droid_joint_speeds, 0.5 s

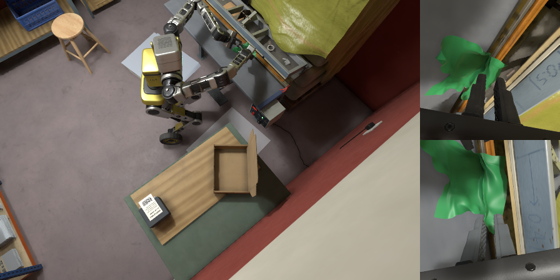R joints 108 -4 -123 65 -51 25 97, 569 159 823, 35 61 -71, 55 48 68, 13. L joints 91 61 -97 127 -144 78 -152, 502 251 822, 76 16 -64, 42 62 66, 13. Torso joints 229. Base. Camera 234 -942 2233, 2 33 -95, 100 -5 0

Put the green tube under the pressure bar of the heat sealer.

[0.07, 0.08, -0.01, 0.13, -0.02, -0.02, 0.04, 0.88, 0.03, 0.06, 0.02, 0.08, 0.03, 0.03, -0.02, 0.88, -0.004, 0.000, 0.000, 0.000]
